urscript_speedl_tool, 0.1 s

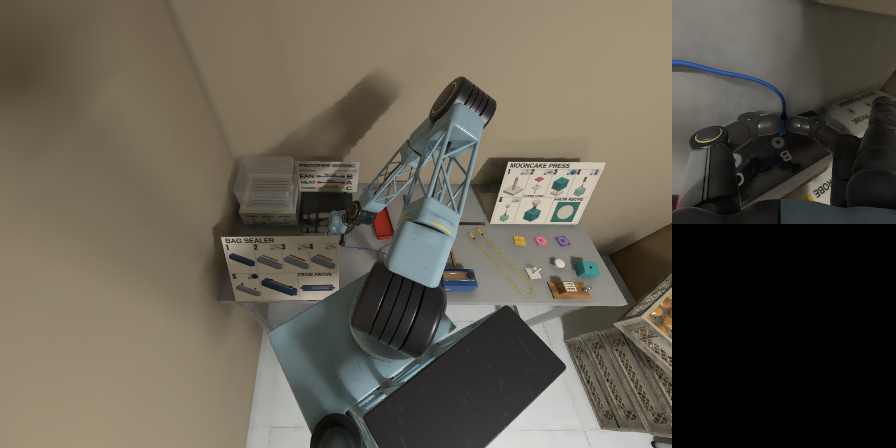R -40 1048 641, -50 83 24, -86 -50 -6, 6, tips 0 -17 158, 30 116 164, 0 13 160, -30 119 162. Base. Head -32 57. Camera 1097, 0 84 54, 100 0 0

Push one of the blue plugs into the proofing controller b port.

speedl(in_tool([-0.024, -0.001, 0.016, 0.02, -0.04, 0.07]), a=5)
rq_move(255)
set_thumb([0.000, 0.000, 0.000])
set_index([0.000, 0.000, 0.000])
set_middle([0.000, 0.000, 0.000])
set_ring([0.000, 0.000, 0.000])
set_base([0.000, 0.000, 0.00])
set_head([0.00, 0.00])
